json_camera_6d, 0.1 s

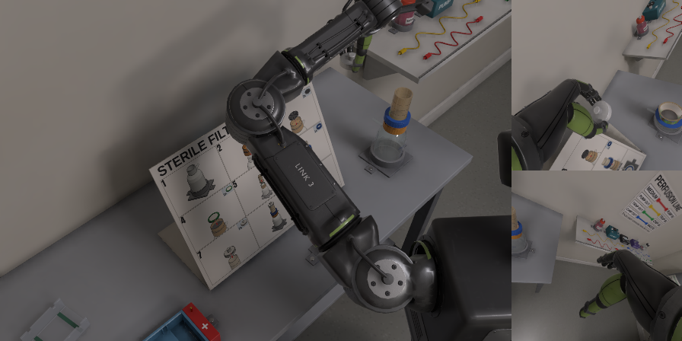R 627 -234 1085, 0 65 76, -29 -73 62, 96, tips 15 -12 123, 21 106 124, 4 106 125, -13 107 122, -28 104 102. L 203 -241 1108, 0 63 77, 21 75 -62, 41, tips 15 -18 124, 24 -75 125, 6 -74 125, -10 -43 56, -22 -41 51. Base. Camera 1792, 0 -65 -76
{"right": {"position": [0.627, -0.234, 1.085], "rotation": [-0.957, 0.222, -0.189, -0.292, -0.729, 0.619], "gripper": 0.096, "thumb": [0.015, -0.012, 0.123], "index": [0.021, 0.106, 0.124], "middle": [0.004, 0.106, 0.125], "ring": [-0.013, 0.107, 0.122], "little": [-0.028, 0.104, 0.102]}, "left": {"position": [0.203, -0.241, 1.108], "rotation": [0.977, -0.169, 0.132, 0.214, 0.754, -0.621], "gripper": 0.041, "thumb": [0.015, -0.018, 0.124], "index": [0.024, -0.075, 0.125], "middle": [0.006, -0.074, 0.125], "ring": [-0.010, -0.043, 0.056], "little": [-0.022, -0.041, 0.051]}, "base": [0.000, 0.000, 0.000]}

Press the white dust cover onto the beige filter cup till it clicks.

{"right": {"position": [0.628, -0.234, 1.085], "rotation": [-0.956, 0.223, -0.189, -0.292, -0.729, 0.619], "gripper": 0.096, "thumb": [0.015, -0.012, 0.123], "index": [0.021, 0.106, 0.124], "middle": [0.004, 0.106, 0.125], "ring": [-0.013, 0.107, 0.122], "little": [-0.028, 0.104, 0.102]}, "left": {"position": [0.255, -0.231, 1.111], "rotation": [0.968, -0.198, 0.157, 0.252, 0.747, -0.615], "gripper": 0.026, "thumb": [0.016, -0.032, 0.122], "index": [0.023, -0.068, 0.124], "middle": [0.006, -0.066, 0.123], "ring": [-0.010, -0.042, 0.056], "little": [-0.021, -0.041, 0.052]}, "base": [0.000, 0.000, 0.000]}
